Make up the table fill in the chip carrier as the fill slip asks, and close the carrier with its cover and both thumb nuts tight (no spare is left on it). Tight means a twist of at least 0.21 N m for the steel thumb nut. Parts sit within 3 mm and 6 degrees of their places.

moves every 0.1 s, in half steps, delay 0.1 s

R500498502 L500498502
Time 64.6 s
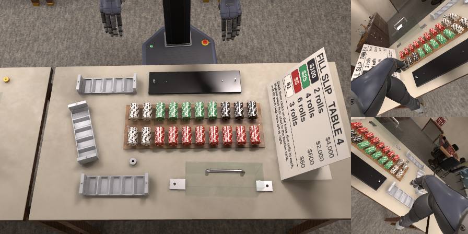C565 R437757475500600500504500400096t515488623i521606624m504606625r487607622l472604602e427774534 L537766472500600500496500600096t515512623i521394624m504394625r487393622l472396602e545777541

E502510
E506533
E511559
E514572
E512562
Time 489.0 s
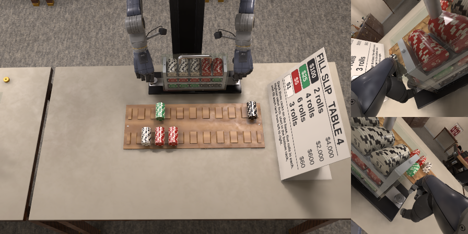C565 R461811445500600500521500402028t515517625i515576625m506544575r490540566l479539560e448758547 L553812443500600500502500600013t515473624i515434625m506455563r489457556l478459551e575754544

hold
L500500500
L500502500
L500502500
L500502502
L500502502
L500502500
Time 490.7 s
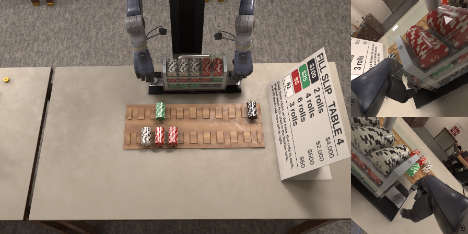C565 R461811445500600500521500402028t515517625i515576625m506544575r490540566l479539560e448758547 L553815443500600500502500600013t515473624i515434625m506455563r489457556l478459551e575754544

L500502500
L498504502
hold
L500502500
L500502500
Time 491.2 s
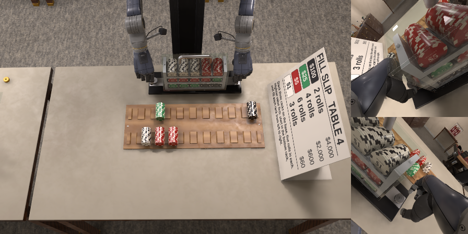C565 R461811445500600500521500402028t515517625i515576625m506544575r490540566l479539560e448758547 L553816443500600500502500600013t516473624i516434625m506455563r489457556l478459551e574754544

L500504500
L500500500
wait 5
Lt501495499i501505499m500500501r500500501l500500501
Lt500504500i500496500m500500502r500501502
L500500502t500505500i500495500m500500503l500501502
Li499496500r500501502l501501502
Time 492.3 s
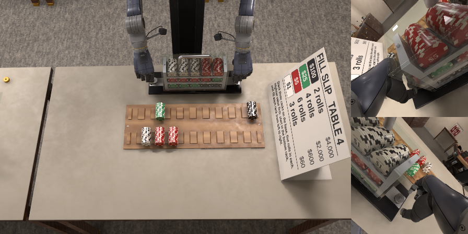C565 R461811445500600500521500402028t515517625i515576625m506544575r490540566l479539560e448758547 L553816443500600500502500600018t516476624i516431625m506455564r490458557l478459552e574754544

Lt501502500m500500502r500500502l501501502
Lt502500500m500500502r500500502
Lt502499500i500501500l500500501
Lt501495500i500505500m500500502r500500501l500500501
Lt500490499i501510499r500500501
Lt500487498i501513498l501500501
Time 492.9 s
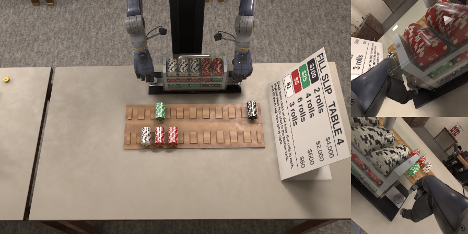C565 R461811445500600500521500402028t515517625i515576625m506544575r490540566l479539560e448758547 L553816443500600500502500600015t517474624i515432625m506456568r490458560l478460555e574754544

Lt498490498i502512497m500500501r500500501
Lt497490498
Lt496490498i504512497
Lt495489498i505512497l500500501
Lt494488498i505512497m500500501
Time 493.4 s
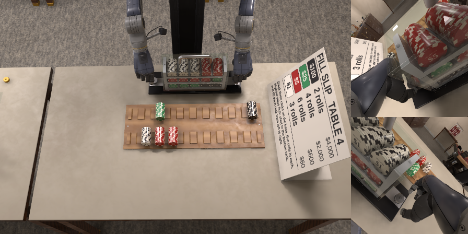C565 R461811445500600500521500402028t515517625i515576625m506544575r490540566l479539560e448758547 L553815443500600500502500600013t513473624i518434625m506456569r490458561l479460556e574754544

Lt495487498i505513497
Lt496486498i504514497
Lt497486498i503514497
Lt499486498i500514497
Lt496497499i503503499
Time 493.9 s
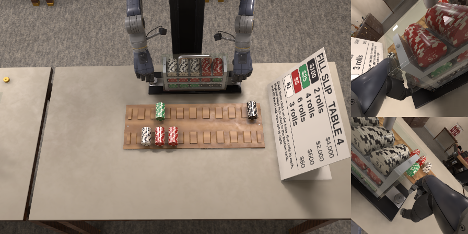C565 R461811445500600500521500402028t515517625i515576625m506544575r490540566l479539560e448758547 L553815443500600500502500600006t502468624i529439626m506456569r490458561l478460556e574754544

Lt495500499i504500499
Lt495502500i504499499
Lt500505500i499496500
Lt508508500i492493500
Lt516509500i485492500
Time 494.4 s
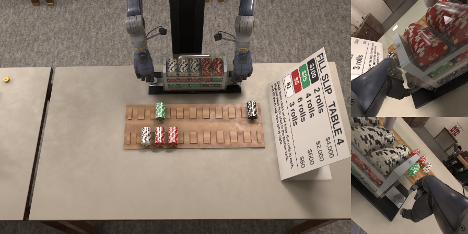C565 R461811445500600500521500402028t515517625i515576625m506544575r490540566l479539560e448758547 L553816443500600500502500600011t500471624i530435625m506456569r490458561l478460556e574754544

Lt517507500i484494500r500500501
Lt512501500i490500500
Lt505493499i496507499
Lt502487498i501513498
Lt498488498i502513498
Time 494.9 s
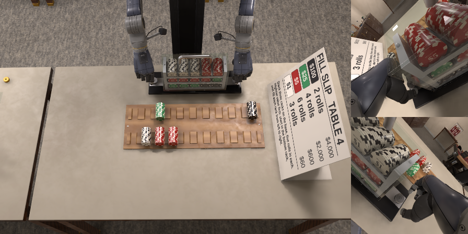C565 R461811445500600500521500402028t515517625i515576625m506544575r490540566l479539560e448758547 L553816443500600500502500600014t517473624i515433625m507456569r490458562l478460556e574754544

Lt497490498
Lt496490498i502511497
L500500500t496489498i504512497
Lt495488498i505512497
Lt495487498i506513497
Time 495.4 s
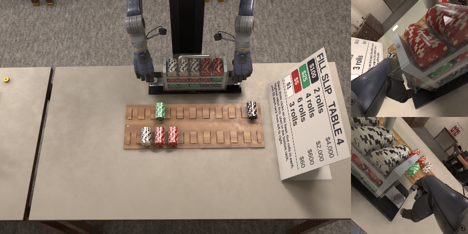C565 R461811445500600500521500402028t515517625i515576625m506544575r490540566l479539560e448758547 L553815443500600500502500600013t512473624i519434626m506456569r490458562l478460556e574754544

Lt495486498i505514497
Lt497485498i504514497
Lt498485498i501514496
Lt496496499i503504499
Lt496499500i503501500
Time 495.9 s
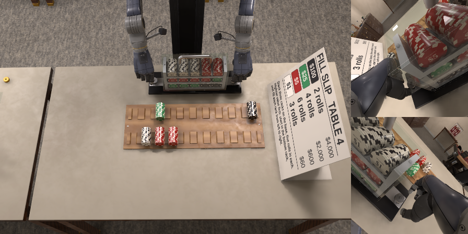C565 R461811445500600500521500402028t515517625i515576625m506544575r490540566l479539560e448758547 L553815443500600500502500600005t501467624i530439625m506456569r490458562l478460556e574754544

Lt495502500i504499500
Lt498504500i501497500
Lt505507500i495494500
Lt513509500i487492500
Lt517507500i483493500
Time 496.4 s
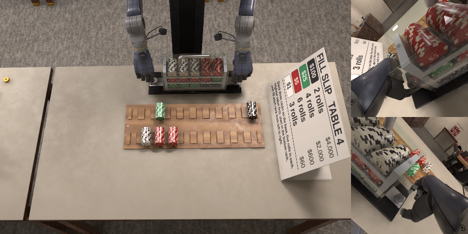C565 R461811445500600500521500402028t515517625i515576625m506544575r490540566l479539560e448758547 L553816443500600500502500600014t503473624i527433626m506456569r490458562l478460556e574754544

Lt514503499i488498499
Lt508496499i495504499
Lt503490498i500510498
Lt501487498i501513498
Lt498489498
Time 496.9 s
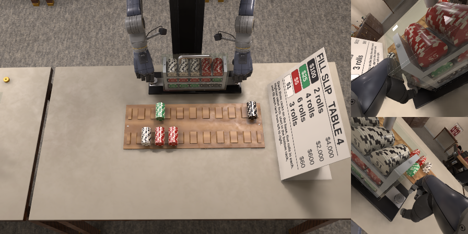C565 R461811445500600500521500402028t515517625i515576625m506544575r490540566l479539560e448758547 L553815443500600500502500600014t517473624i515433625m507456569r490458562l478460556e574754544

Lt497490498i502511497
Lt496489498i504512497
Lt495488498i505512497
Lt495487498i506513497
Lt495486498i505513497
Lt496485498i504514497
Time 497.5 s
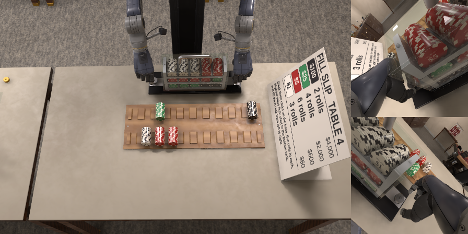C565 R461811445500600500521500402028t515517625i515576625m506544575r490540566l479539560e448758547 L553815443500600500502500600012t509472624i522435625m506456569r490458562l478460556e574754544

Lt498485498i502514497
Lt500486498i500514497
Lt496498500i503502500
Lt495501500i504499500
Lt496503500i503497499
